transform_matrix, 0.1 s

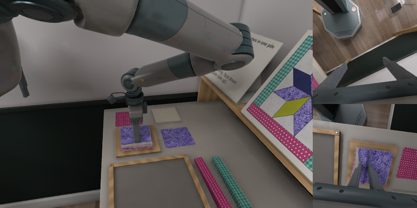R 427 -259 42, 0 0 -100, 95 31 0, 23. L 443 277 193, 0 0 -100, 0 100 0, 128. Base. Camera -222 -438 598, 85 13 -51, 15 -99 1
right matrix: -0.314 0.950 0.001 0.427 0.950 0.314 0.001 -0.259 0.001 0.001 -1.000 0.042; gripper: 0.023
left matrix: -1.000 0.000 -0.001 0.443 0.000 1.000 0.000 0.277 0.001 0.000 -1.000 0.193; gripper: 0.128
base: 0.000 0.000 0.000

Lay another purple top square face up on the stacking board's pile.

right matrix: -0.314 0.950 0.001 0.425 0.950 0.314 0.000 -0.261 0.000 0.001 -1.000 0.041; gripper: 0.027
